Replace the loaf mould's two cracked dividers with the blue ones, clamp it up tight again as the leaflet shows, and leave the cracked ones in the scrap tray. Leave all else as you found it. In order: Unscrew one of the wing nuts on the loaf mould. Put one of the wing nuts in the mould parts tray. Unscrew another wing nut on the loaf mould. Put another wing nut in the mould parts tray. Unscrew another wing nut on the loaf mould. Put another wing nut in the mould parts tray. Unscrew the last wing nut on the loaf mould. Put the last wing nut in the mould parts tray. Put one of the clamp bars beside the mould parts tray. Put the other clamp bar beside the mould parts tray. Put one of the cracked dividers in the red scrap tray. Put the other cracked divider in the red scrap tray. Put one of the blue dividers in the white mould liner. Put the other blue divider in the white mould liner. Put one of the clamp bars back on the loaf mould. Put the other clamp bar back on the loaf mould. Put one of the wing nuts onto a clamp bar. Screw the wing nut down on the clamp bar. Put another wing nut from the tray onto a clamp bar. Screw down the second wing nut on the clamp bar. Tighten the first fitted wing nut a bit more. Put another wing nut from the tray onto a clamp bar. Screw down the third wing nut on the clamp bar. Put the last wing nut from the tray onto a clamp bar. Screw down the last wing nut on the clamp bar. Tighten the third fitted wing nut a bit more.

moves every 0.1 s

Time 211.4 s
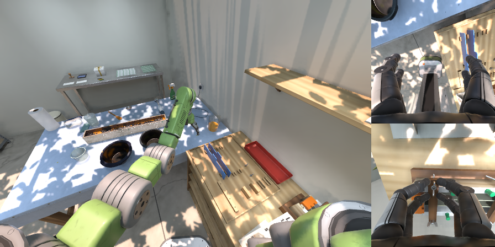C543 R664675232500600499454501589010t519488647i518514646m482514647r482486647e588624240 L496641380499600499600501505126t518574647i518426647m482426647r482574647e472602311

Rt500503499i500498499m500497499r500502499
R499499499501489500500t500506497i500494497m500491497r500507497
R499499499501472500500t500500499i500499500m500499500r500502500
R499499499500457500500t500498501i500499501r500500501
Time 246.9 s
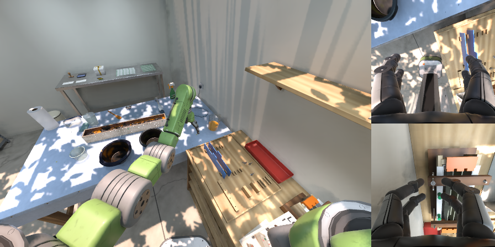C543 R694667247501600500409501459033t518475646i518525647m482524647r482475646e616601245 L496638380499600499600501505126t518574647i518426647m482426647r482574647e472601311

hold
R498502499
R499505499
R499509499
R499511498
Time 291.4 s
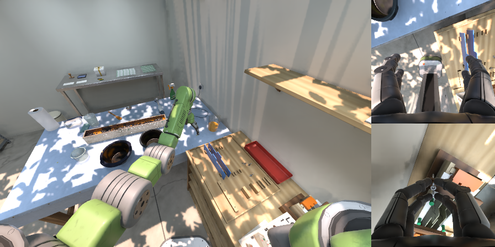C543 R694675247500600500439501421003t519490647i518509647m482509646r482491646e617604245 L496640380499600499600501505126t518574647i518426647m482426647r482574647e472602311

Rr500502500
R498498499500500500500i500498499
hold
Rr500501500
Rt500497500i500501499m500504500r500498500
Rt500491500i500508499m500509500r500491500
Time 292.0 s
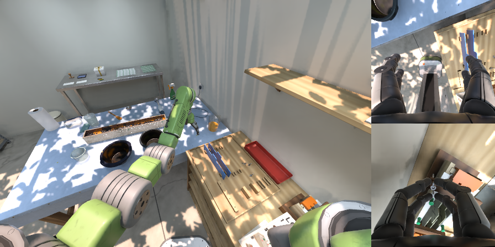C543 R694675247500600500439501421005t519489647i518510646m482511646r482490646e616605245 L496640380499600499600501505126t518574647i518426647m482426647r482574647e472602311

Rt500486500i500516499m500514500r500483500
Ri500515500m500512500r500486500
Ri500509501
hold
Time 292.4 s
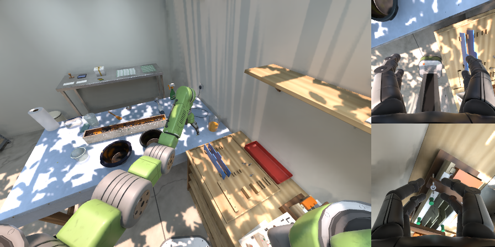C543 R694675247501600500439501421033t519476647i518524646m482524646r482476646e617605245 L496640380499600499600501505126t518574647i518426647m482426647r482574647e472602311

R498499498500504500500
R498499499500520500500
R498499499500536500500
R499499499500548500500
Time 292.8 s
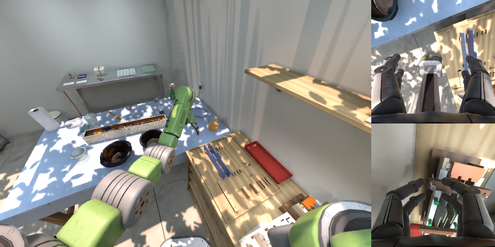C543 R694675247501600500415500447033t519476647i518525646m482524646r482475646e616605245 L496640380499600499600501505126t518574647i518426647m482426647r482574647e472602311

R499499499500555500500
R498499499500557500500
R498498499500557500500
R498499499500558500500
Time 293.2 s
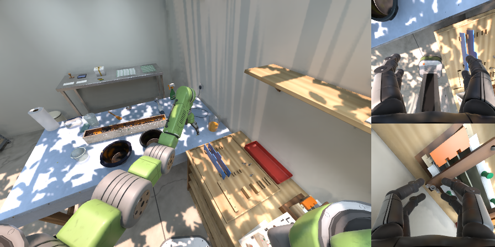C543 R694675247500600500403500526033t519476647i518525646m482524646r482475646e617607245 L496640380499600499600501505126t518574647i518426647m482426647r482574647e472602311

R499499499500558500500
R499499499500557500500
R499498498500558499500
R497499498500558500500
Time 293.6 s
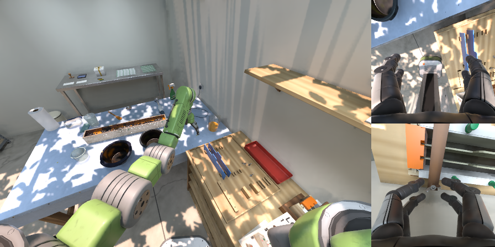C543 R694675246501600499455501589033t519476647i518525646m482524646r482475646e617608245 L496640380499600499600501505126t518574647i518426647m482426647r482574647e472602311

R498499499500558500500
R499499499500558500500
R498499499500556500500
R498498499500551500500
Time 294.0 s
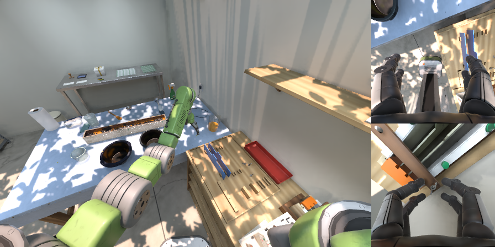C543 R694675246499600499534501594033t519476647i518525646m482524646r482475646e617609245 L496640380499600499600501505126t518574647i518426647m482426647r482574647e472602311

R498499499500543500500
R499498499500525499500
R498499499500509500500
hold
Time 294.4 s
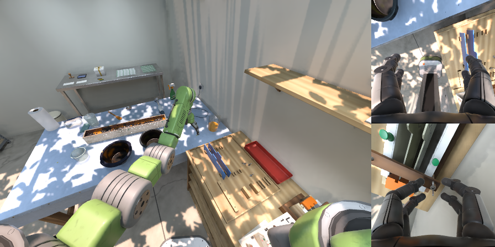C543 R694675246499600499562501579033t519476647i518525646m482524646r482475646e617610245 L496640380499600499600501505126t518574647i518426647m482426647r482574647e472602311

hold
Rt500504500i500497500m500497500r500503500
Rt500505500i500495500m500495500r500504500
Rt500505500r500504500
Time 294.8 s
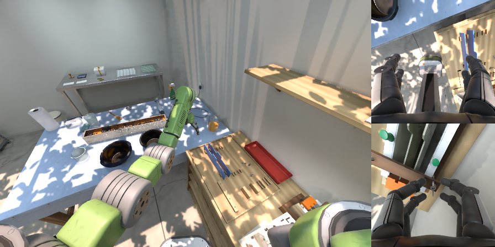C543 R694675246499600499561501579028t519479647i518523646m482522646r482477646e617610245 L496640380499600499600501505126t518574647i518426647m482426647r482574647e472602311

Rt500505500i500495500m500495500r500504500
Rt500505500i500495500m500495500r500504500
Rt500505500i500495500r500504500
Rt500505500i500495500m500495500r500504500
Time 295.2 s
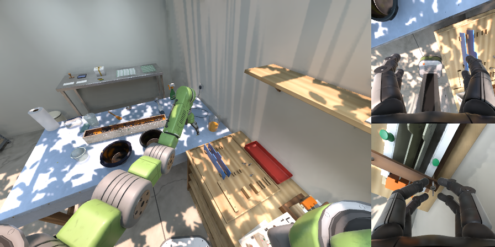C543 R694675246499600499561501579015t519486647i518516646m482516646r482482646e617610245 L496640380499600499600501505126t518574647i518426647m482426647r482574647e472602311

Rt500505500i500495500m500495500r500504500
Rt500504500i500495500r500504500
Ri500496500m500496500r500504500
Ri500497500m500497500r500504500
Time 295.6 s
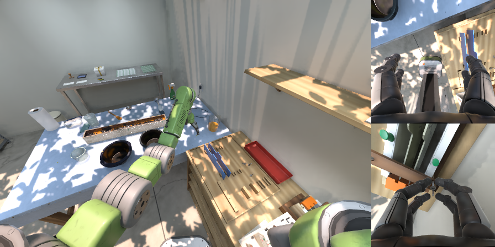C543 R694675246499600499561501579005t519490647i518511647m482511646r482487646e617610245 L496640380499600499600501505126t518574647i518426647m482426647r482574647e472602311

Ri500499500m500499500r500501500
R498499499501496499500t500504498i500494498m500495498r500505498
R498499499501481499500t499500500i500499500m500499500r500502500
R498499498500464500500t500499500
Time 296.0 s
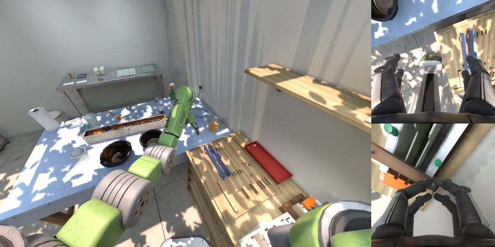C543 R694675246500600500546500589002t518492646i518510646m482509646r482489646e617611245 L496640380499600499600501505126t518574647i518426647m482426647r482574647e472602311

R499498498500451500500t500498501r500501501
R499498499500445500500
R498499499500443500500
R498499499500442500500r500503500
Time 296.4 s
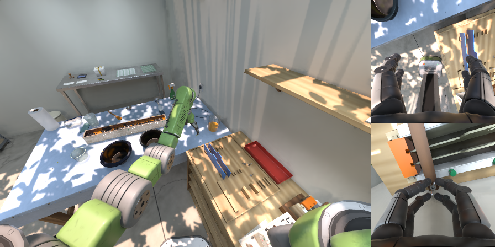C543 R694674246500600499470501595005t518490647i518511647m482509646r482488647e617609245 L496640380499600499600501505126t518574647i518426647m482426647r482574647e472602311

R498499499500442500500
R498499499500442500500r500504499
R498499499500442500500i500497499
R498499499500442500500
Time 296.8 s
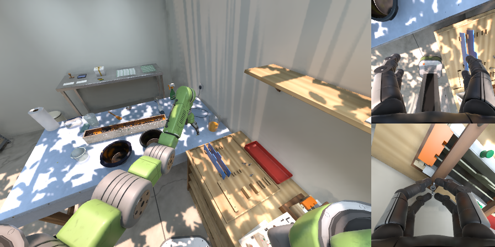C543 R694674247500600500409500541005t518490647i518511647m482509646r482489647e617608245 L496640380499600499600501505126t518574647i518426647m482426647r482574647e472602311

R498499499500442500500
R499499499500442500500i500497499r500504498
R498499499500443500500
R498499499500444500500
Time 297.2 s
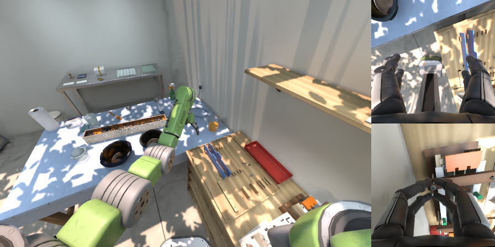C543 R694675247500600500408500461004t518490647i518510647m482509646r482490647e617606245 L496640380499600499600501505126t518574647i518426647m482426647r482574647e472602311

R498499499501448500500
R499498499501457500500i500498499
R498498499500475499500
R498498499500491499500
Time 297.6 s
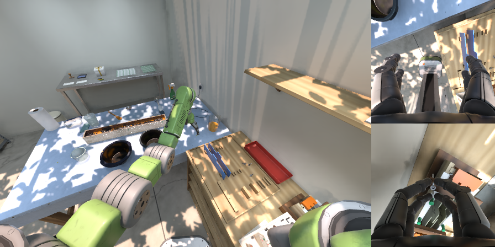C543 R694675247501600500439500421004t518490647i518510647m482509646r482491646e616605245 L496640380499600499600501505126t518574647i518426647m482426647r482574647e472602311

hold
hold
Rt500497500i500502499m500504500r500499499
Rt500491500i500509499m500509500r500492499
Rt500486500i500516499m500515500r500484500
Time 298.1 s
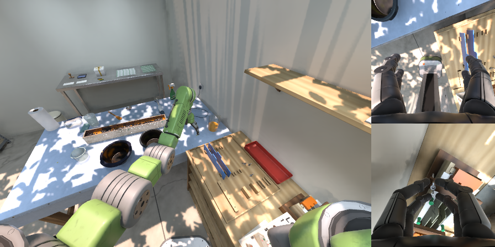C543 R694674247501600500439501421013t518484647i518514646m482514646r482487645e616605245 L496640380499600499600501505126t518574647i518426647m482426647r482574647e472602311

Ri500514501
Ri500508501r500491501
Rm500503500
R499499499500504500500
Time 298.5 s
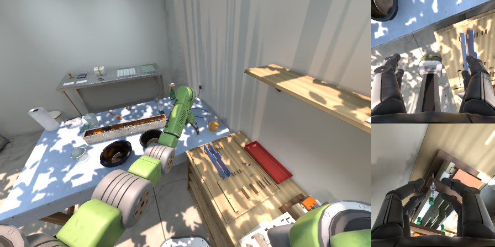C543 R694674247500600500438501421033t518476647i518524646m482524646r482476646e616605245 L496640380499600499600501505126t518574647i518426647m482426647r482574647e472602311

R499499499500519500500
R498499499500536500500
R497499499500549500500
R498499499500555500500
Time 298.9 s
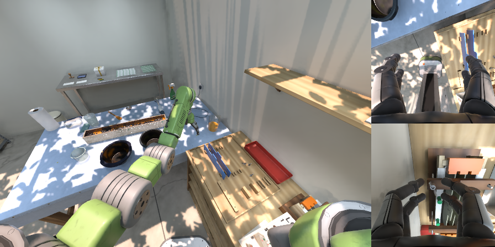C543 R694674247501600500406501465033t518476647i518524646m482524646r482476646e616607245 L496640380499600499600501505126t518574647i518426647m482426647r482574647e472602311

R499499499500557500500
R499498498500558500500
R499498498500558500500
R498499499500558500500
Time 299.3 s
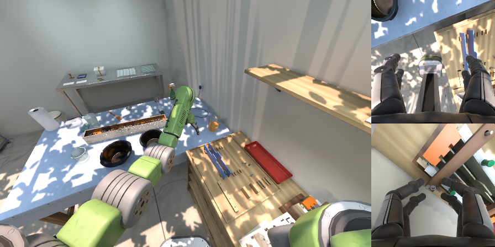C543 R694674247500600500411500546033t518476647i518524646m482524646r482476646e617608245 L496640380499600499600501505126t518574647i518426647m482426647r482574647e472602311

R498499499500557500500
R498499499500557500500
R498499499500558500500
R498499499500557500500
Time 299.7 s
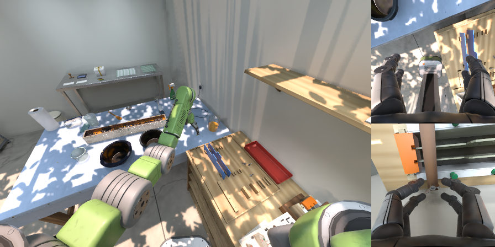C543 R694675246500600499474501597033t518476647i518524646m482524646r482476646e617609245 L496640380499600499600501505126t518574647i518426647m482426647r482574647e472602311

R499499499500557500500
R499498499500556499500
R498499498500552500500
R498499498500543500500
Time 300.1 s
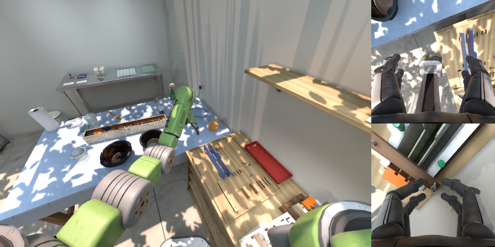C543 R694674246499600499549501587033t518476647i518524646m482524646r482476646e617610245 L496640380499600499600501505126t518574647i518426647m482426647r482574647e472602311

R499498498500525500500
R498499499500509500500
hold
hold
R499498499t500504500i500497500m500497500r500503500
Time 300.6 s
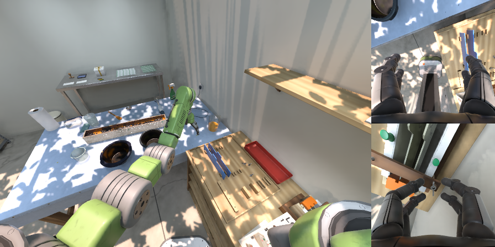C543 R694675246499600499561501579033t518476647i518524646m482524646r482476646e617610245 L496640380499600499600501505126t518574647i518426647m482426647r482574647e472602311

Rt500505500i500495500m500495500r500505500
Rt500505500
Rt500505500i500495500m500495500r500505500
Rt500505500i500495500m500495500r500505500
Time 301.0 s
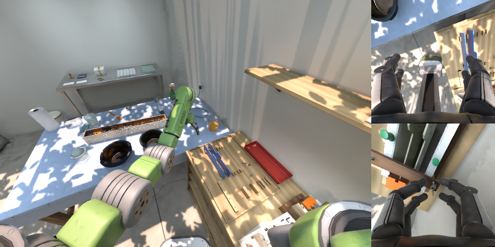C543 R694674246499600499561501579022t518481647i518520646m482520646r482480646e617610245 L496640380499600499600501505126t518574647i518426647m482426647r482574647e472602311

Rt500505500i500495500m500495500r500505500
Rt500505500i500495500m500495500r500505500
Rt500505500i500495500m500495500r500505500
Rt500504500i500495500m500495500r500505500
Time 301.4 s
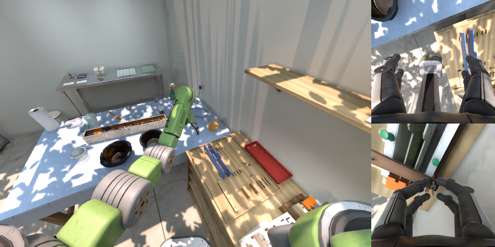C543 R694674246499600499561501579010t518488647i518514646m482514647r482486647e617610245 L496640380499600499600501505126t518574647i518426647m482426647r482574647e472602311

Rt500502499i500498499m500498499r500503499
Rt500505498i500493497m500492497r500508497
Rt500501500i500498500m500498500r500502500
R498499499500496500500t500504499i500494499m500494499r500505499
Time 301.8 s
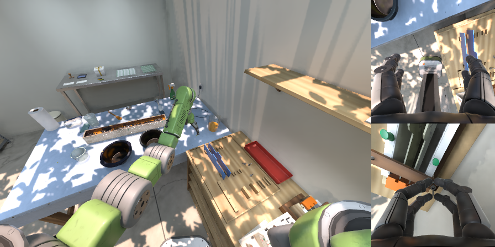C543 R694674246499600499561501579002t518492645i518510645m482508645r482491645e617610245 L496640380499600499600501505126t518574647i518426647m482426647r482574647e472602311

R498499499500481500500t500506498i500490497m500492497r500509497
R498499499500464500500t500507497i500488495m500490495r500512495
R498499499501451500500t500504498i500492496m500493497r500508496
R498499499501445500500t500502499i500495498m500497499r500505498
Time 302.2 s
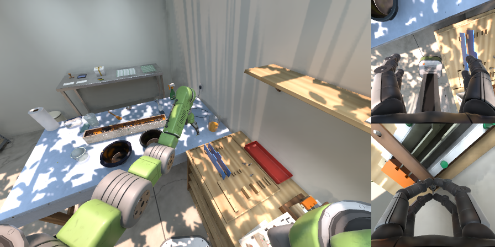C543 R694674246499600499520501598000t518493645i518508646m482506645r482492646e617610245 L496640380499600499600501505126t518574647i518426647m482426647r482574647e472602311

R498499499500443500500t500501500i500497499m500499500r500503499
R498499499500442500500t500499500i500498499m500500499r500502499
R498499499500442500500i500499499m500501500r500501499
R498499499500442500500r500501499
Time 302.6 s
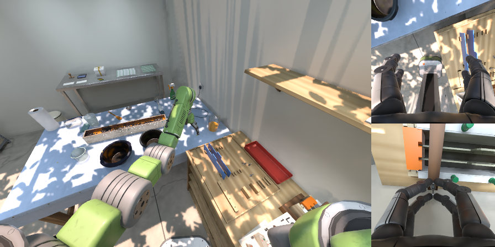C543 R694674246500600499441501581001t518492646i518509646m482508645r482491646e617608245 L496640380499600499600501505126t518574647i518426647m482426647r482574647e472602311

R498499499500442500500t500501500i500497499m500498500r500503499
R498499499500443500500t500505498i500492497m500493497r500508497
R498499499501443500500t500507497i500489495m500491496r500511495
R498498499501442500500t500506497
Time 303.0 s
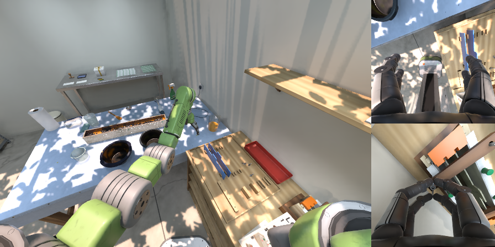C543 R694674247500600500401500512000t518493645i518508645m482506645r482491646e617607245 L496640380499600499600501505126t518574647i518426647m482426647r482574647e472602311

R498498499500442500500t500504498i500492496m500494497r500509496
R498498499500443499500i500492497
R498498499500448499500e501492500
R498498499500457500500t500505498i500491496r500510496
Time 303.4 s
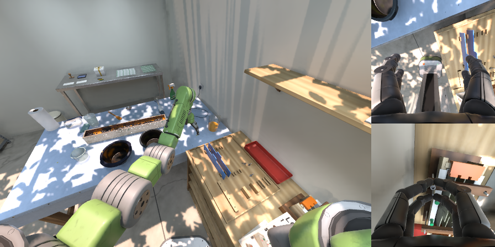C543 R694674247501600500423501436000t519493645i518508645m482507645r482492645e616606245 L496640380499600499600501505126t518574647i518426647m482426647r482574647e472602311

R498498499500475500500
hold
hold
Ri500492497m500493497r500508497
